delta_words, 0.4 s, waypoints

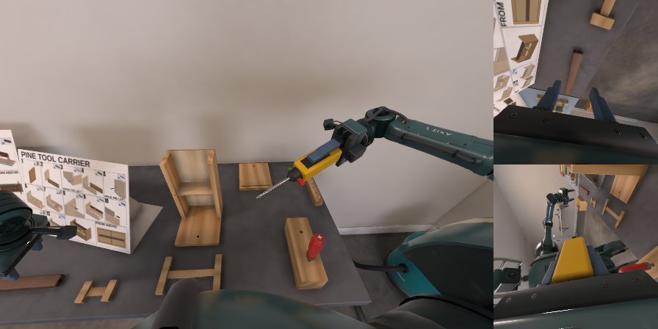R 154 263 316, -85 28 -44, 16 95 28, 42. L -529 442 170, -47 88 -3, 7 0 -100, 55. Base. Head -17 40. Camera 602, 0 64 76, 100 0 0

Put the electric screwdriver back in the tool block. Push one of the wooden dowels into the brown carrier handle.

R right 6 down 20 near 10 tipaway 19 ccw 14 tipright 13 close 10 L right 0 B500500500 E501500
